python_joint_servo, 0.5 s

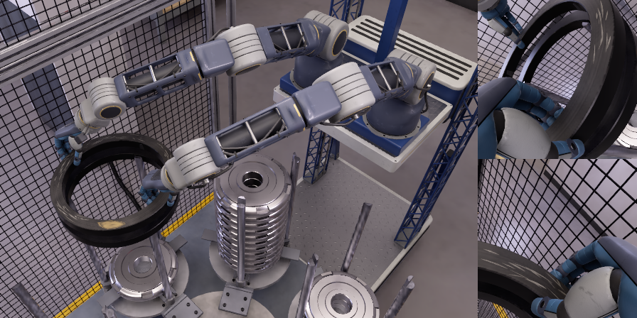R joints -5 66 -46 50 25 39 55, 938 -336 1095, 29 12 -95, 38 -93 0, 21, tips 11 23 104, 12 57 105, 2 57 105, -11 55 102. L joints 5 61 38 55 -1 49 -64, 854 -79 1093, 5 1 -100, -31 95 0, 22, tips 12 -22 104, 16 -56 104, 3 -56 105, -10 -59 102. Torso joints 655. Camera 1182 486 1940, -47 -46 -75, -70 72 0
right.servo_j([-0.088, 1.152, -0.795, 0.870, 0.435, 0.675, 0.952])
right.gripper.move(0.021)
right.move_thumb(0.011, 0.023, 0.104)
right.move_index(0.012, 0.057, 0.105)
right.move_middle(0.002, 0.057, 0.105)
right.move_ring(-0.011, 0.055, 0.102)
left.servo_j([0.095, 1.061, 0.656, 0.962, -0.016, 0.852, -1.113])
left.gripper.move(0.022)
left.move_thumb(0.012, -0.022, 0.104)
left.move_index(0.016, -0.056, 0.104)
left.move_middle(0.003, -0.056, 0.105)
left.move_ring(-0.010, -0.059, 0.102)
torso.move(0.655)

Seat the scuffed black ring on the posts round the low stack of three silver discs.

right.servo_j([-0.298, 1.011, -0.810, 1.221, 0.420, 0.531, 0.958])
right.gripper.move(0.007)
right.move_thumb(0.017, 0.062, 0.083)
right.move_index(0.017, 0.032, 0.095)
right.move_middle(0.003, 0.045, 0.101)
right.move_ring(-0.010, 0.048, 0.100)
left.servo_j([0.325, 0.915, 0.742, 1.316, -0.032, 0.714, -1.142])
left.gripper.move(0.007)
left.move_thumb(0.017, -0.059, 0.086)
left.move_index(0.017, -0.038, 0.098)
left.move_middle(0.003, -0.043, 0.100)
left.move_ring(-0.010, -0.050, 0.099)
torso.move(0.656)
